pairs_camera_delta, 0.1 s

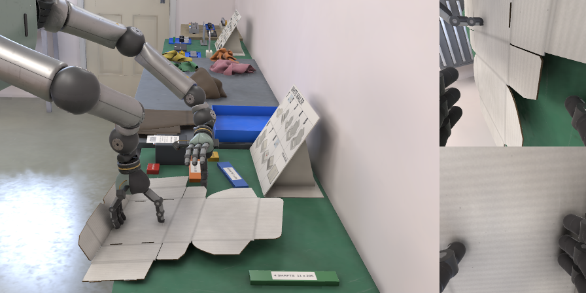R -220 198 1550, 12 93 36, -98 7 17, 97, tips 0 -59 145, 23 59 146, 0 56 147, -23 56 147. L -62 84 1732, -5 76 -64, 18 64 75, 110, tips 0 65 145, 23 -63 147, 0 -63 147, -23 -62 147. Base. Camera 758, 4 -94 -35

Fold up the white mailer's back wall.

R: position x=-3 y=+11 z=+4 rotation rx=-0.7 ry=+0.6 rz=-1.7 grip=+7 thumb thumb_x=+0 thumb_y=+0 thumb_z=+1 index index_x=+0 index_y=-2 index_z=+0 middle middle_x=+0 middle_y=+8 middle_z=-1 ring ring_x=+0 ring_y=+6 ring_z=+0 | L: position x=-2 y=+5 z=-14 rotation rx=+0.0 ry=+0.0 rz=+0.1 thumb thumb_x=+0 thumb_y=+0 thumb_z=+0 index index_x=+0 index_y=+0 index_z=+0 middle middle_x=+0 middle_y=+0 middle_z=+0 ring ring_x=+0 ring_y=+0 ring_z=+0 | base forward=+0 left=+0 turn_left=+0.0
